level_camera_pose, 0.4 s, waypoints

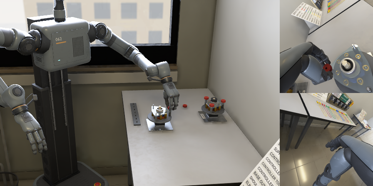R -430 725 1123, 0 100 0, 71 0 -71, 96, tips 17 -13 122, 29 106 123, 6 107 125, -18 107 121. L 178 768 1569, 4 100 0, -47 2 88, 19, tips 17 -28 123, 25 -64 125, 6 -64 125, -14 -43 57. Base. Camera 883, 1 40 92, 100 -1 0
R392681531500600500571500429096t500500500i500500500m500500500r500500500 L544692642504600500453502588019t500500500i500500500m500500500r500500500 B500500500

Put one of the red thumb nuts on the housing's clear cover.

L545692643502600497529502596004t501487496i499508498m500508497r500500501
